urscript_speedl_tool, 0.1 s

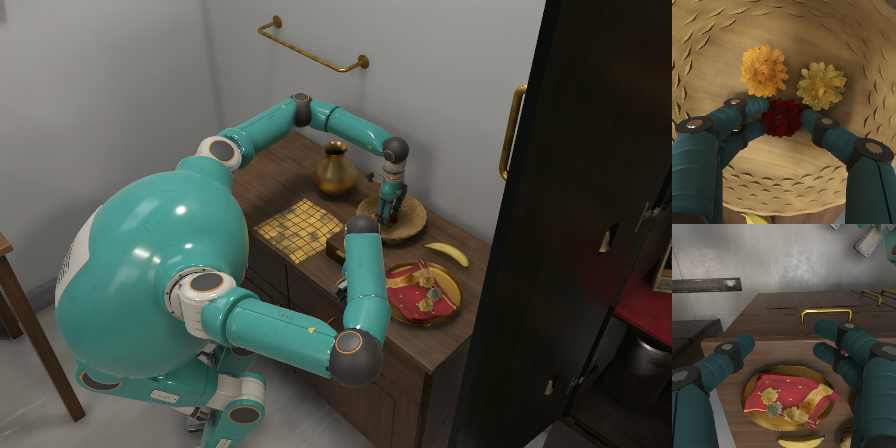R 46 1076 913, 0 100 0, -72 0 70, 52, tips 0 -35 145, 12 34 146, -12 34 147. L 149 1191 1354, 0 100 0, 57 0 82, 27, tips 0 23 146, 12 -21 147, -12 -22 146. Base. Camera 1213, 0 67 74, 100 1 0

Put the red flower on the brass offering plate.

speedl(in_tool([0.000, 0.000, 0.000, 0.00, 0.00, 0.00]), a=5) # right
rq_move(150) # right
set_thumb([0.000, 0.000, 0.000]) # right
set_index([0.000, 0.000, 0.000]) # right
set_middle([0.000, 0.000, 0.000]) # right
speedl(in_tool([0.000, 0.000, 0.000, 0.00, 0.00, 0.00]), a=5) # left
rq_move(232) # left
set_thumb([0.000, 0.000, 0.000]) # left
set_index([0.000, 0.000, 0.000]) # left
set_middle([0.000, 0.000, 0.000]) # left
set_base([0.000, 0.000, 0.00])
